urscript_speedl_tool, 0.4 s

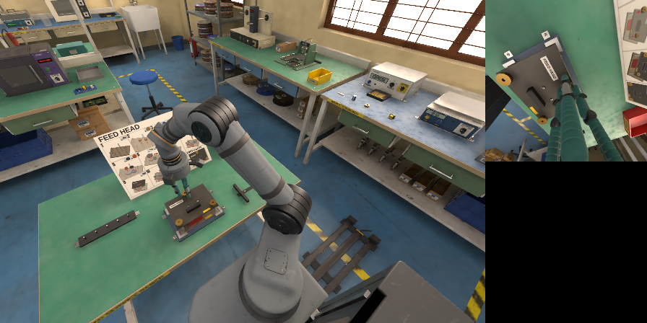R -239 675 468, 0 100 0, -81 0 58, 25. Base. Camera 761, 0 72 69, 100 0 0

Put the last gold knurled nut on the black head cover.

speedl(in_tool([0.000, 0.000, 0.000, 0.01, -0.01, 2.19]), a=5)
rq_move(221)
set_base([0.000, 0.000, 0.000])
